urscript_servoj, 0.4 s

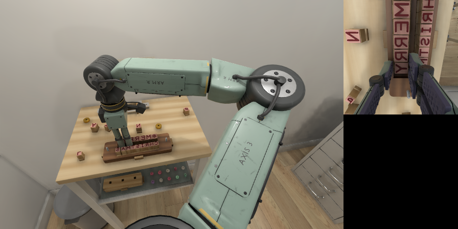R joints 54 110 -78 123 -66 89 160, 596 80 51, 0 1 -100, -100 -1 0, 25. Torso joints 581. Base. Camera 237 -16 476, 72 -14 -68, -19 -98 0
servoj([0.9469, 1.9217, -1.3543, 2.1542, -1.1569, 1.5456, 2.7997])
rq_move(201)
set_torso([0.581])
set_base([0.000, 0.000, 0.0000])

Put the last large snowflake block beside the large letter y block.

servoj([0.9478, 1.9261, -1.3470, 2.1509, -1.1502, 1.5500, 2.7973])
rq_move(177)
set_base([0.000, 0.000, 0.0001])
